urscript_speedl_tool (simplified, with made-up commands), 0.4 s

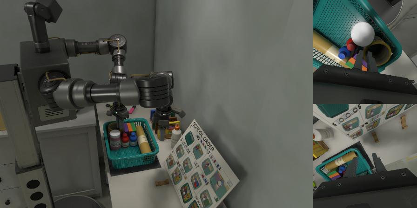R 57 725 943, 0 100 0, 2 0 -100, 44. L -175 848 1174, 0 100 0, -72 0 69, 13. Base. Camera 1820, 2 51 86, 100 -4 0

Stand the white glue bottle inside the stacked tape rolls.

right: speedl(in_tool([0.100, -0.227, 0.049, -0.01, 0.00, 0.28]), a=5)
right: rq_move(152)
left: speedl(in_tool([-0.083, 0.153, -0.091, 0.00, -0.01, -0.87]), a=5)
left: rq_move(225)
set_base([0.000, 0.000, 0.000])
